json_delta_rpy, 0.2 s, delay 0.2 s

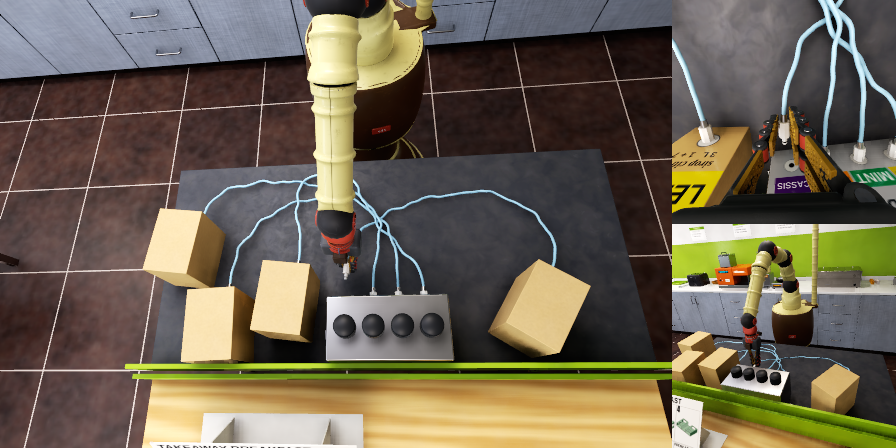R 617 -205 70, 5 -1 -100, 31 95 0, 17. Base. Camera 940 -188 1148, -38 -2 -93, 22 97 -11

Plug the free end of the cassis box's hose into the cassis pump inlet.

{"arm": {"position": {"x": 9.4, "y": -2.9, "z": -1.4}, "rotation": {"roll": -0.1, "pitch": -0.2, "yaw": 1.0}, "grip": 0.00}}
